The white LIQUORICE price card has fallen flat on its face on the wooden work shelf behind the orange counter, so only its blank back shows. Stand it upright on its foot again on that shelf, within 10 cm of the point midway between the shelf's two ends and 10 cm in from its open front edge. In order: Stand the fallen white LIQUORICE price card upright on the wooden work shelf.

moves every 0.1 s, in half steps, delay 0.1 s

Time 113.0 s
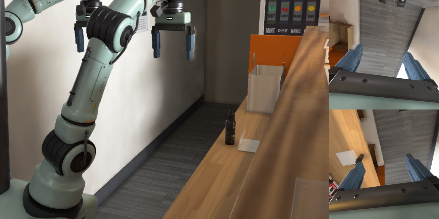C518 R509553534500600500407500537094e471525478 L444553567500600500407500537094e386529533

hold
R501500498499504498500
R505502495499512496500
R511506487498530492500
R516510477496548487500
R522512469495568483500
R527514461494580479500
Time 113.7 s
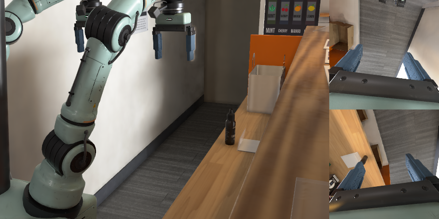C518 R510554532505600498415505552094e469524475 L444553567500600500407500537094e386529533

R530514458494588477500
R531516456493592475500
R531516454493592475500
R531516454493594475500
R529516455493592475500
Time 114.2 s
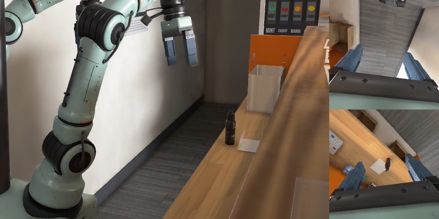C518 R516557524516598487461518590094e466523473 L444553567500600500407500537094e386529533

R527516455493594475500
R525516456491592475500
R524516454491594475500
R524516454491592475500
R524516454493594475500
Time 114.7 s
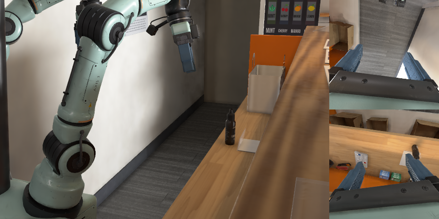C518 R521560516519594472520525595094e467523474 L444553567500600500407500537094e386529533

R523514456493590475500
R522512459494584477500
R518510466495570481500
R511508474496552485500
R506506484497532490500
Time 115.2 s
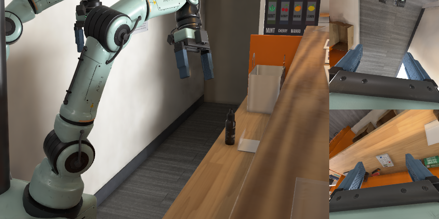C518 R525563507512590457573521565094e470525476 L444553567500600500407500537094e386529533

hold
R501502498
hold
hold
hold
R506502500502492499460
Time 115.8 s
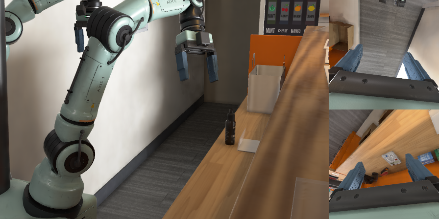C518 R526564505510589455583518553094e471525477 L444553567500600500407500537094e386529533

R514508498503482497460
R529518498507464494472
R541526497510446493500
R552534500516430489500
R558538500518420489500
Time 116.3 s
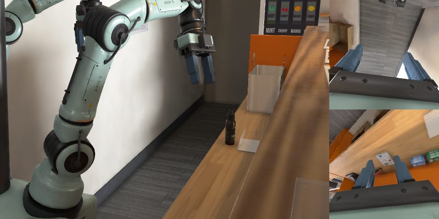C518 R530566505518590459574515566046e468524475 L444553567500600500407500537094e386529533

R559540504519414486500
R558542507519412486500
R557542511519412486500
R556544514519412486500
R552544515519412486500
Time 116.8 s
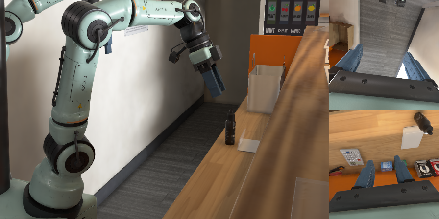C518 R541574506541590488527501596046e459522466 L444553567500600500407500537094e386529533

R550546517519412486500
R545546521520412488500
R544546523520412488500
R540548524519412486500
R536548525519412486500
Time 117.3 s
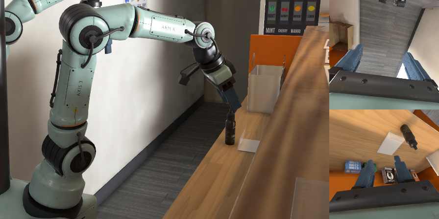C518 R551583509544586526467488594046e460523457 L444553567500600500407500537094e386529533

R530548527519414486500
R526546528517418487500e578534489
R523544529517424487500
R520542528515430487500
R518542526512444490500
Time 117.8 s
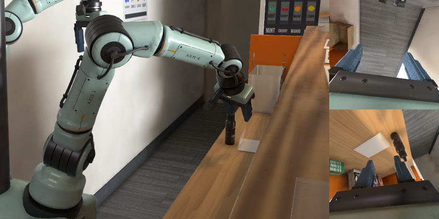C518 R557592514526578558421483558046e475530452 L444553567500600500407500537094e386529533

R515542525
R512534520503484497500
R508522512
hold
hold
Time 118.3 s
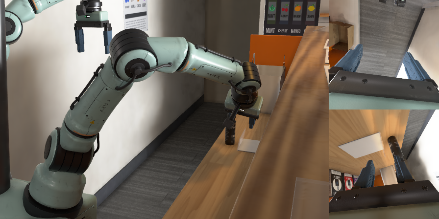C518 R560600519513573567408484536046e486536451 L444553567500600500407500537094e386529533

hold
R500500500
R501500502500500500474
R503506510
R508516521
R512542536
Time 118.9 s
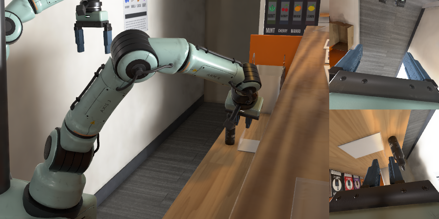C518 R560600519513573567408484536020e486537451 L444553567500600500407500537094e386529533

R515564546
R512578542
R505578534
R499564519
R496548509
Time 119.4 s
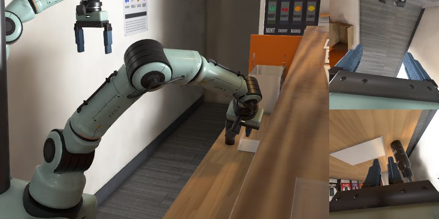C518 R562613527513573567408484536020e495544452 L444553567500600500407500537094e386529533

R497528503
hold
hold
R500502500500500500480
hold
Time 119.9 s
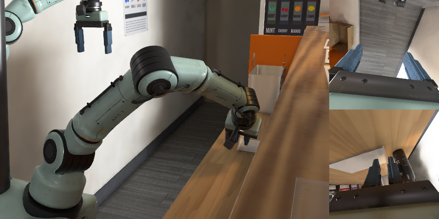C518 R562618528513573567408484536020e496545451 L444553567500600500407500537094e386529533

hold
hold
hold
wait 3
R498490494
R496480487
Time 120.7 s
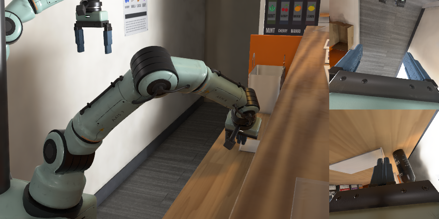C518 R562618528513573567408484536002e496545451 L444553567500600500407500537094e386529533

R490466463e467472495
R483458438e454466484
R474458408e441464467
R469464388
R465476375501500502500
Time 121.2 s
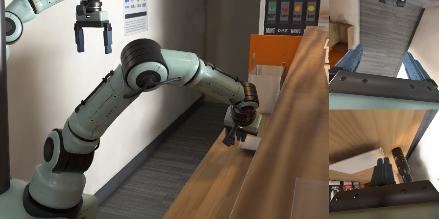C518 R560612520514573567408485536002e490541449 L444553567500600500407500537094e387529533

R464488371
R463500367
R463508369500500500500
R465520373
R468526384
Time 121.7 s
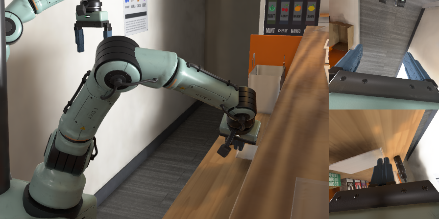C518 R553610495513573567408484536002e478538436 L444553567500600500407500537094e387529533

R473534404
R482536426
R487534454
R492528473
R496520487
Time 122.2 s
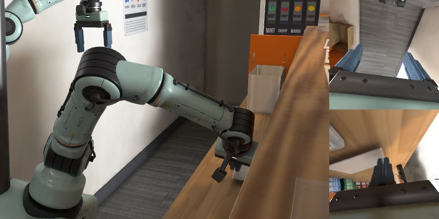C518 R548616476514573567408484536002e472543425 L444553567500600500407500537094e387529533

R498510494500500500514
R499504498500500500507
R500498500
R502486499
R504474499
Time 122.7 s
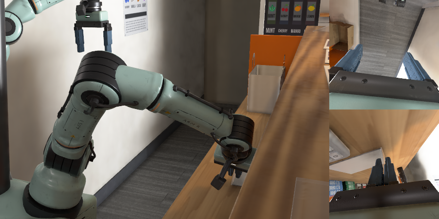C518 R547618474513573567408484536009e472543425 L444553567500600500407500537094e387529533

R505466496496502493500e484478517
R504466499494500485500e473474516
R504474499492500479500
R502484499493500481500
R502492499494500487500
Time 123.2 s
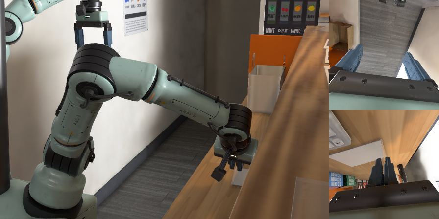C518 R548612474519574564407492537009e468539427 L444553567500600500407500537094e387529533

hold
hold
R500500500500500500492
hold
hold
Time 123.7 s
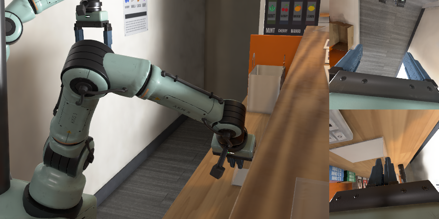C518 R548611474522575563407497537001e467539427 L444553567500600500407500537094e387529533

hold
R500502500
R500508500
R500514500
R500516500
R500516500
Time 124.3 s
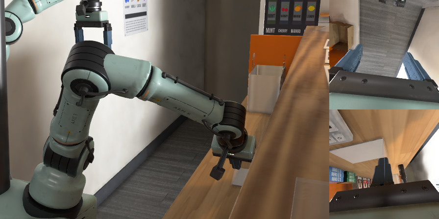C518 R548612474522574563407496537000e467539427 L444553567500600500407500537094e387529533

R500516500500500500500
hold
R500516500
hold
hold
R498514501
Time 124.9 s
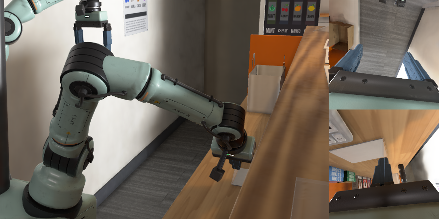C518 R548612474523573564407497537000e467540426 L444553567500600500407500537094e386529533

R494510502
R489510505
R483508507
R477508508
R474508511
R474508511
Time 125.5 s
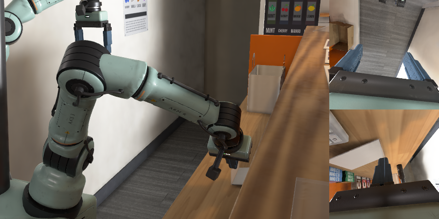C518 R546612475523574564407497537000e465539426 L444553567500600500407500537094e387529533

R472510512
R474514511
R474518511
R475520509
R477522508
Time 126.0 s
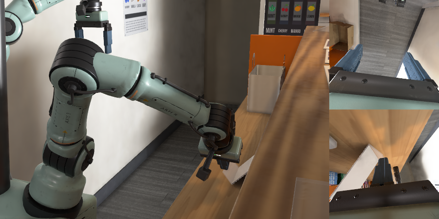C518 R540615477522574563407496537000e461538426 L444553567500600500407500537094e387529533

R481522507
R485524506
R488522503
R492522502
R494518502
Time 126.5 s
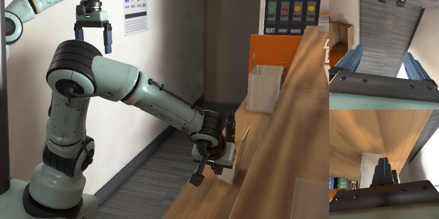C518 R537619479522574563407496537000e461538425 L444553567500600500407500537094e387529533

R496514501
hold
R500504500
R500502500
hold
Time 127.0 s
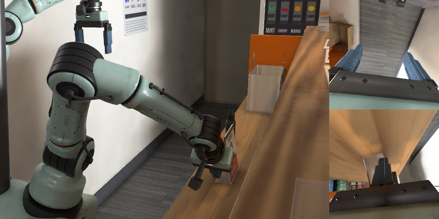C518 R537621479522574563407496537000e461539424 L444553567500600500407500537094e387529533

hold
R496492493
R492480486
R484460465
R475440447
R467424426
R462412417e420484504
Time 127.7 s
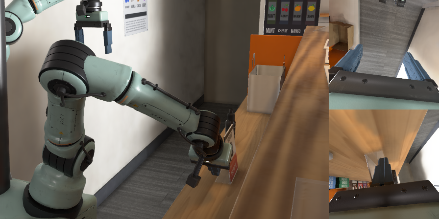C518 R534615473522574563407496537000e453537424 L444553567500600500407500537094e387529533

R465408418
R470410431500500500540
R478424452500498500540
R488444470500498500540
R494468485500498500540
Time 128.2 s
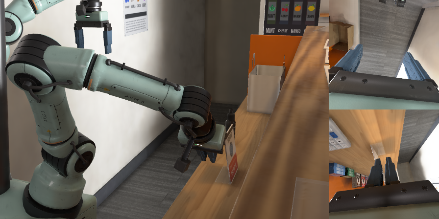C518 R528597459523574563407497537040e442535425 L444553567500600500407500537094e387529533

R498486494500500500540
R499496498500500500527
R500498500
hold
hold
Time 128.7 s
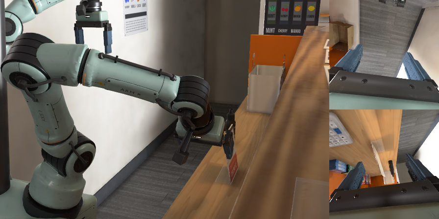C518 R527595458523574563407497537094e441535425 L444553567500600500407500537094e387529533

hold
hold
hold
hold
hold
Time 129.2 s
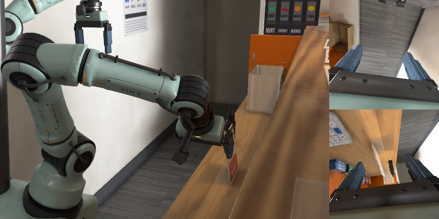C518 R527594458523574563407497537094e441535425 L444553567500600500407500537094e387529533

hold
hold
hold
hold
hold
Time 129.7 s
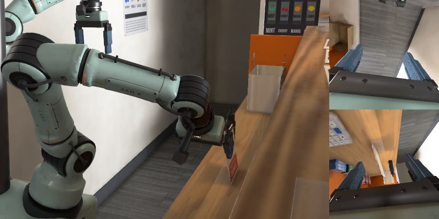C518 R527594458523574563407497537094e441535425 L444553567500600500407500537094e387529533

done
